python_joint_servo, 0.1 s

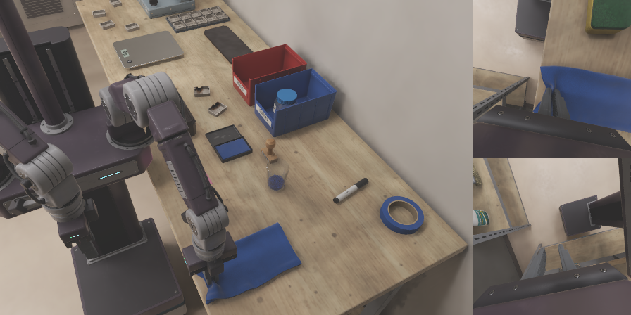R joints -32 21 102 0 57 -56, 367 4 153, 0 0 -100, -100 3 0, 30. L joints 7 47 88 1 45 -9, 491 236 19, 0 -1 -100, 3 100 -1, 7. Torso joints 699. Camera 872 110 893, -60 30 -74, 44 90 1
right.servo_j([-0.557, 0.358, 1.786, 0.001, 0.998, -0.980])
right.gripper.move(0.030)
left.servo_j([0.117, 0.828, 1.528, 0.010, 0.791, -0.154])
left.gripper.move(0.007)
torso.move(0.699)

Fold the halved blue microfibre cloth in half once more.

right.servo_j([-0.558, 0.356, 1.787, 0.001, 0.998, -0.978])
left.servo_j([0.174, 0.783, 1.501, 0.010, 0.863, -0.209])
left.gripper.move(0.006)
